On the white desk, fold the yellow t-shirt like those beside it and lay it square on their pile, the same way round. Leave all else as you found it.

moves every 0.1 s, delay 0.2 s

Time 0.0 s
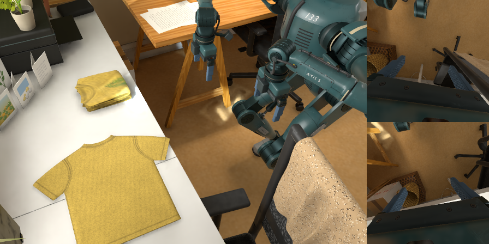C548 R517698491500600500535500406110e523653565 L565691437500600499534500406110e626648394

hold
R500498500 L500498500
R500494500e500494500 L500494500e500494500
R500488500e500488500 L500488500e500487500
R500483500e500482500 L500483500e500482500
R500479500e500479500 L500479500e500480500
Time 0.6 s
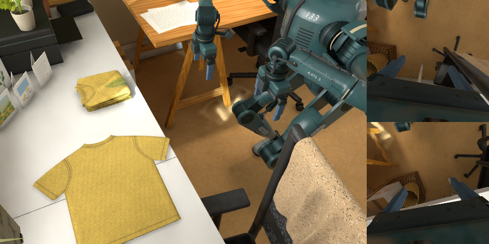C548 R517696491500600500535500406110e523652565 L565689437500600500534500406110e626647394

R500474500e500476499 L500474500e499478500
R500474500e500476499 L500474500e499477500
R500476500e500477500 L500476500e500477500
R500478500e500478500 L500478500e500477500
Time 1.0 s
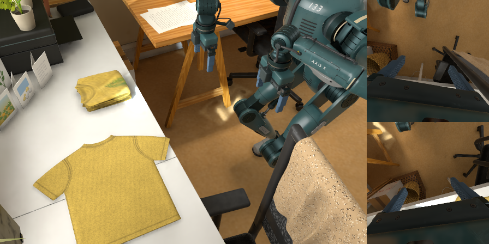C548 R517685491500600500535500406110e523643565 L565679437499600500534500406110e626638394

R500477500e500478500 L500478500e500477500
R500478500e500478500 L500478500e500478500
R500479500e500478500 L500478500e500479500
R500479500e500479500 L500479500e500479500
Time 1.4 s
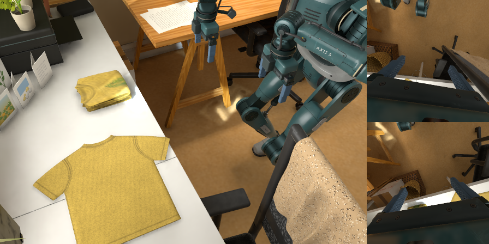C548 R517675491500600500535500406110e523633565 L565669437500600499534500406110e626628394

R500480500e500480500 L500480500e500479500
R500480500e500479500 L500480500e500479500
R500480500e500479500 L500480500e500479500
R500479500e500479500 L500479500e500479500
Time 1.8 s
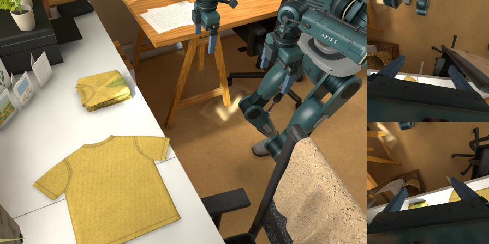C548 R517666491500600500535500406110e523624565 L565660437500600499534500406110e626619394

R500479500e500479500 L500479500e500479500
R500480500e500479500 L500480500e500479500
R500483500e500481500 L500483500e500480500
R500487500e500485500 L500487500e501483500
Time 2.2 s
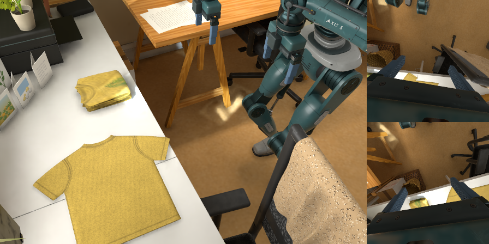C548 R517657491500600500535500406110e523614565 L565651437500600499534500406110e626609394

R500494500e500492500 L500493500e501491499
R500498500
hold
L500500500
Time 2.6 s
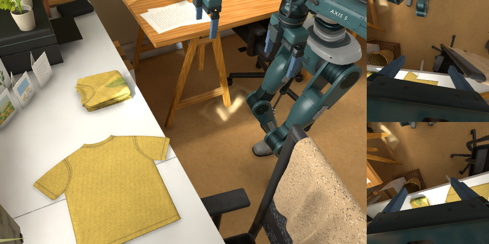C548 R517653491500600500535500406110e523608565 L565646437500600499534500406110e626603394

hold
hold
Le501495501
Le504486502
Le504481504
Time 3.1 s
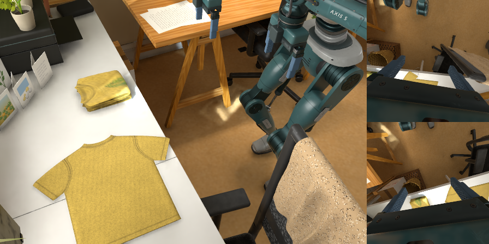C548 R517653491500600500535500406110e523608565 L565646437500600499534500406110e626603394

Le505480504
Le505479505
L500500501e504478506
Le504477507
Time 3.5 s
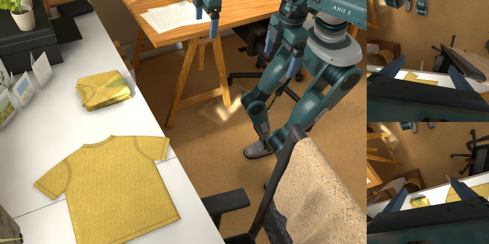C548 R517653491500600500535500406110e523608565 L565646437500600499534499406110e628596396

Le503477509
Le504476510
Le504475511
Le503474513
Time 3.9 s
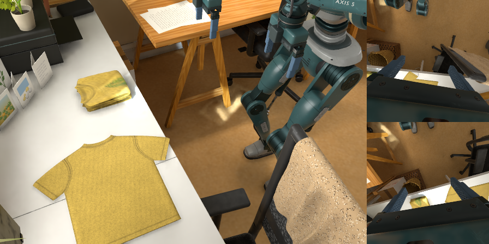C548 R517653491500600500535500406110e523608565 L565646437500600499534499406110e630586399

Le502472516
Le501474516
hold
hold
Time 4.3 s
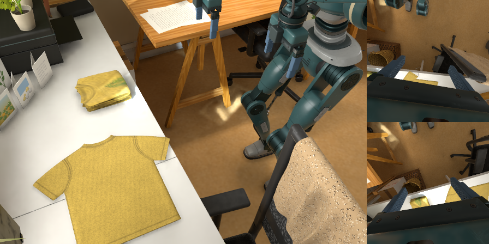C548 R517653491500600500535500406110e523608565 L565646437500600499534499406110e631575404

hold
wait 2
B501500500
B507500503
B517501508
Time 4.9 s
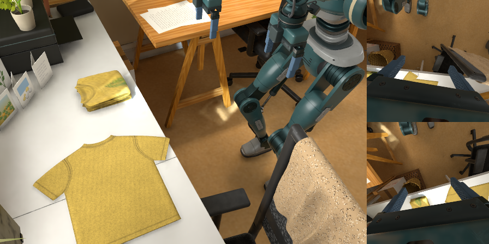C548 R517653491500600500535500406110e523608565 L565646437500600499534499406110e631571407

B528502512
B538502516
B546502521
B553503524
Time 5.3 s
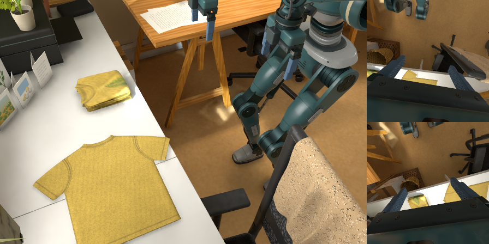C548 R512652486500600500537500407110e516608560 L561646433500600499536499407110e627571404

B559504526
B563505528
B566505529
B566504529
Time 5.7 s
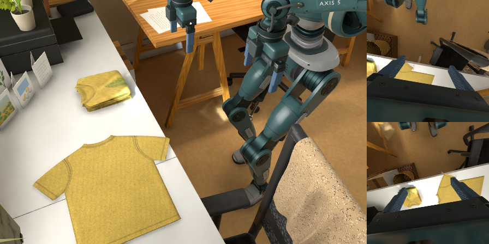C548 R494653469500600500543500410110e494608543 L547646419500600499542499409110e615571395

B567504530
B564504529
B559504526
B554504524
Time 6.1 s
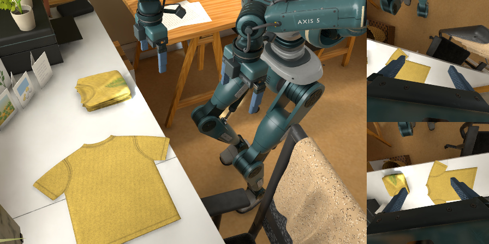C548 R474653444500600500551500414110e466608518 L531646400500600499550499414110e601571382

B546503521
B538502517
B528501512
B518501508
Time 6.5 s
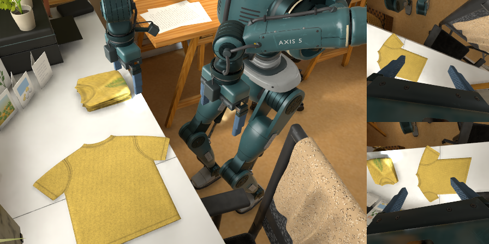C548 R458653422500600500557500418110e446608496 L519646383500600499557499418110e590571370

B507501504
L501499501
hold
hold
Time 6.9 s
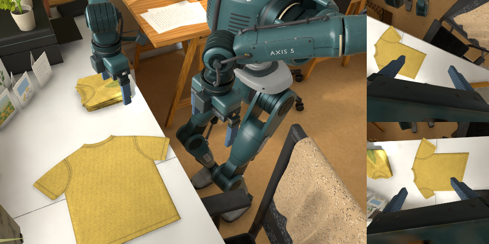C548 R453653414500600500560500420110e439608487 L515646376500600499559499419110e587571365

hold
hold
hold
R502503501500503500500 L499503499500503500500
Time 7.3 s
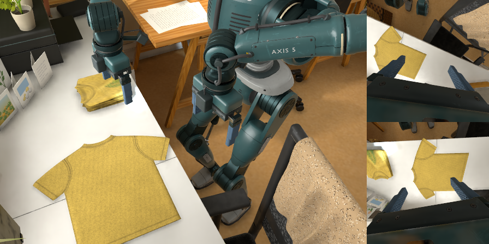C548 R454653415500600500560500420110e439608488 L515646377500600499559499419110e587571366

R503506501500507500496 L497507498500507500496e497509494
R504508501500509500500 L496509497500508500500e496514490
R504508501500509500493 L496510497500509500496e496516489
R505509502500510500500 L496510497500510500500e496517489
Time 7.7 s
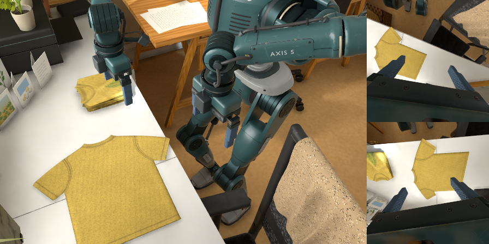C548 R455654415500600500556500417110e439609488 L514648376500600499555499416106e586573364

R506510503500511500497 L495511497500511500497e496518490
R506511502500512500500 L495512496500512500500e495517491
R506512502500512500497 L495513496500512500496e495517491
R506512502500513500500 L494514496500512501500e495517492
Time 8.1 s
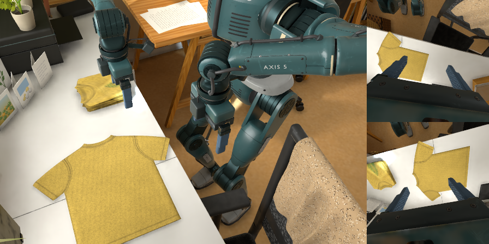C548 R457658416500600500543500409100e438610488 L512652375500600499542499409099e584580360

R506512503500514500496 L494514496500513500497e494517492
R507513503500514500500 L494514495500514500500e494517493
R508513503500514500496 L494515495500515500496e494516494
R508513502500515500500 L493516495500515500500e493513495
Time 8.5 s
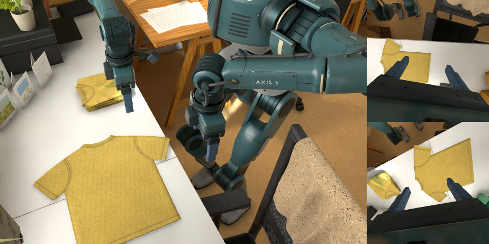C548 R459663417500600500524500403093e438613489 L510658373500600499523499403092e582587356

R507513502500515500496 L493516495500515501496e492508497
R508514503500515499500 L493516496500515501500
R508515503500516500496 L493517496500516500495
R508515503500516500500 L493516495500516500500
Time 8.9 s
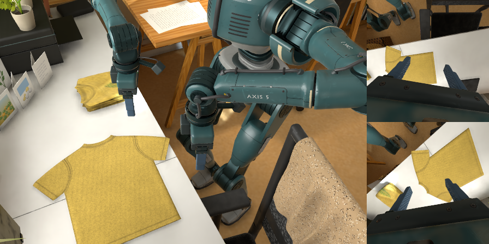C548 R463669418500600500501500400085e438616489 L507665371500600500501500400084e578593354

R509515503500516500495 L493516495500516500496
R508515503500516500500 L493517495500516500500
R508514502500516500496 L493517495500516500496
R508515503500516500500 L492516495500516501500
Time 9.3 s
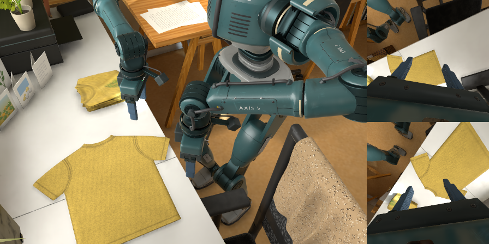C548 R466675419500600500477500403076e438619489 L504672369500600500477500403075e574596353

R508515503500516500496 L493516495500516501496
R507514503500516500500 L493516495500515500500
R508513503500515500497 L493516495500515500496e490504500
R508513502499515500500 L493515495500515500500
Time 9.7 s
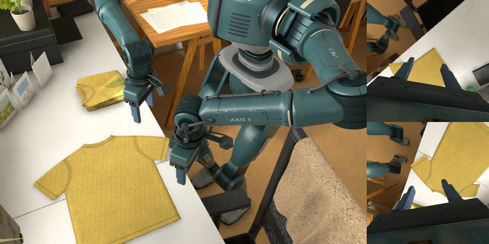C548 R470682420500600500454500411068e439623488 L500679367500600500454500411067e570599353

R508513502499515500496 L494514495499515500497
R507513503500514500500 L494515496500514501500
R507513503500514500497 L494515496500514501497
R506512502500513500500 L494513496500513500500
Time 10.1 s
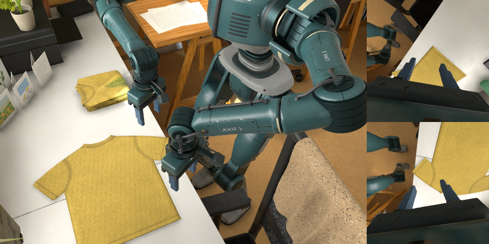C548 R473688421500600500435500424061e439627488 L498686365500600500435500424060e566602353

R506512502500512500497 L494513496500512500497
R506511502500512500500 L494512496500512500500
R506510502500511500500 L495512497500511500497
R505509502500510500500 L496510497500510500500
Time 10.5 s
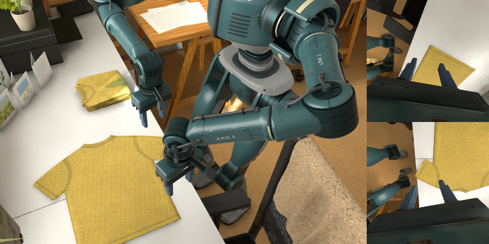C548 R476693422500600500421500439055e440630488 L495692363500600500421500439054e563605353

R505509502500510500496 L496510497500510500500
R505508502500509500500 L496509497500509501500e494502501
R504507501500507500500 L497508498500507501500
R502504501500504500500 L498504499499504500500
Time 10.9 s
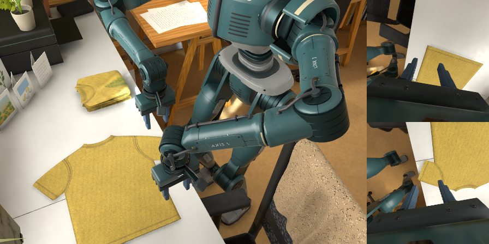C548 R478697423500600500412500453051e441633488 L493697362500600500412501453051e560608353

hold
hold
hold
R500502500 L500502499
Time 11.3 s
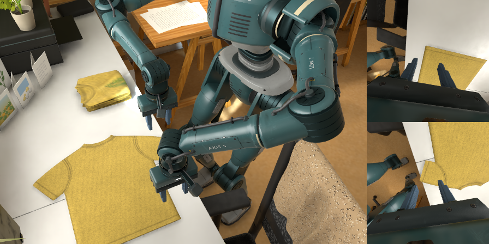C548 R480699424500600500409500459051e441634488 L492699361500600500409500459051e558609353

R500505500 L500505499500500500497
R500509500 L500509500
R500513500500500500497 L499513500500500500496
R500516500 L499516499
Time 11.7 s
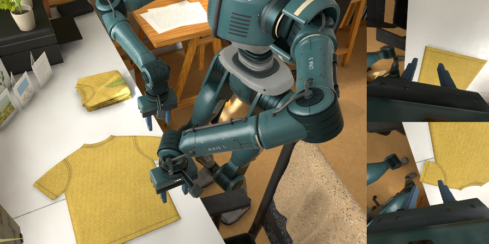C548 R480701424500600500409500459051e441635488 L492701361500600500409500459048e558609353

R500519500 L499519499
R501522500 L498522499
R501524500500500500497 L498524499500500500497
R500524500 L499524499
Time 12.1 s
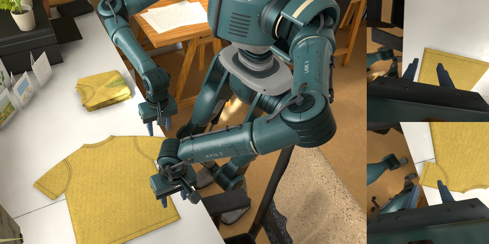C548 R480708424500600500409500459048e442638488 L491708361500600500409500459047e556613354

R501525500 L499524499
R501525500 L499525499
R500524500500500500497 L499524498500500500497
R500522500 L498522499
